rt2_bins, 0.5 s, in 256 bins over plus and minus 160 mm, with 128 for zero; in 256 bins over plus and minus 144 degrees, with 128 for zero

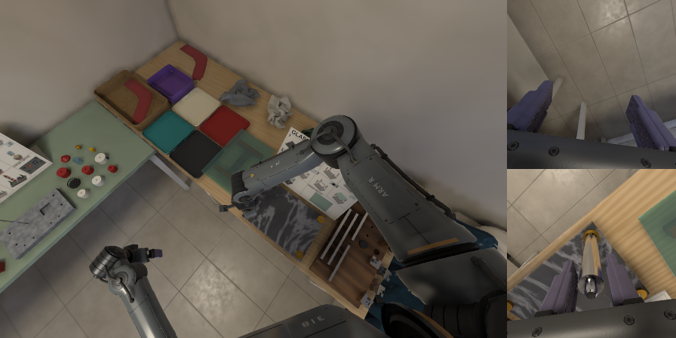R 369 -37 153, 0 0 -100, 99 11 0, 38. L 305 395 162, 0 0 -100, 0 100 0, 94. Base. Head -17 68. Camera 215 -17 986, 37 -11 -92, -30 -96 0

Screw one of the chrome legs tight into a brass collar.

0 129 128 128 128 128 181 152 128 128 128 128 128 128 0 128 128 128 128 128
